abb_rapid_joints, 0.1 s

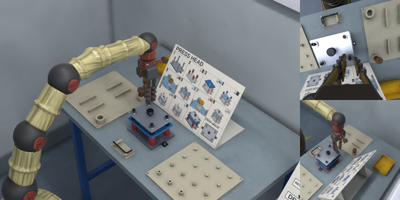R joints 6 23 15 64 0 77 -163, 704 -68 148, 0 0 -100, 39 92 0, 25. Torso joints 49. Base. Camera -514 -1050 1470, 59 47 -65, 62 -79 -1
MoveAbsJ [5.8,23.2,15.1,64.2,-0.1,77.4,-162.9], vmax, fine, tool0;
g_MoveTo 25.5;
Set_torso [49.4];
Set_base [0.0,0.0,0.0];

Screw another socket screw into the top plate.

MoveAbsJ [5.7,23.3,15.4,64.4,-0.1,76.8,-162.8], vmax, fine, tool0;
Set_base [-0.2,-0.2,0.0];
